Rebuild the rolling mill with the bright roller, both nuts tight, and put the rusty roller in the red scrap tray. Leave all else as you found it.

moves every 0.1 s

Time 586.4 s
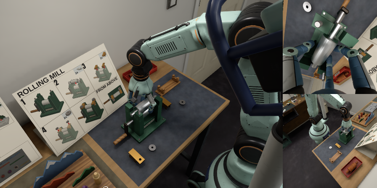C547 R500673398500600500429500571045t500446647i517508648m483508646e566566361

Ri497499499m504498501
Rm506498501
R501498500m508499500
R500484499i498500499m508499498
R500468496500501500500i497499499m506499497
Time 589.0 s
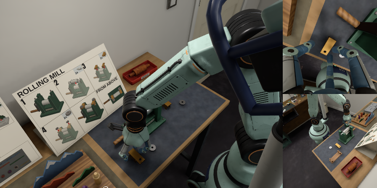C547 R496688353500600500571500571043t500449647i516509647m483510647e560567353

hold
Ri509505500
hold
hold
R500506500
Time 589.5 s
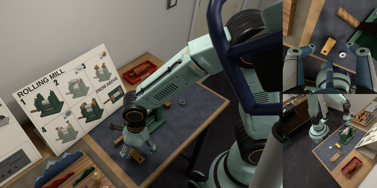C547 R496688353500600500571500571064t500460647i534520647m466520646e561567353

R501517501
R501523501500501500500
R500522500
R500515500
R500506500
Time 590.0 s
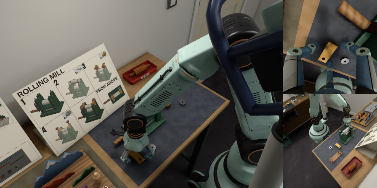C547 R496697353501600500571500570064t500460646i535520647m466520646e554569354

hold
hold
Rt500505500i496497500m504498500
hold
Rt500505500i496497500m504498500
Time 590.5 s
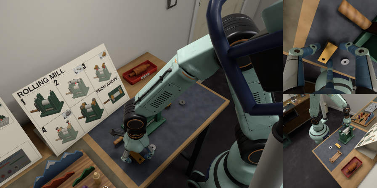C547 R496698353500600500571500570056t500464647i532518647m468518646e554570354

Rt500505500i495498500m504498500
Rt500505500i495498500m504498500
Rt500505500i495498500m504498500
Rt500505500i496497500m504497500
Rt500505500i496497500m504497500
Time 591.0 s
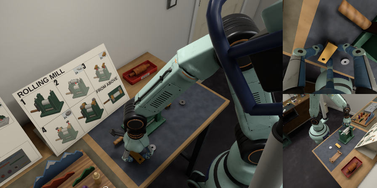C547 R496698353500600500571500570043t500472646i525515647m474515646e554570354

Rt500505500i496497500m504497500
Rt500505500i500499500m504498500
Rt500499500m504497500
Rt500499500i501500500m504497500
Rm505497500
Rt500503499i497498499m502498499
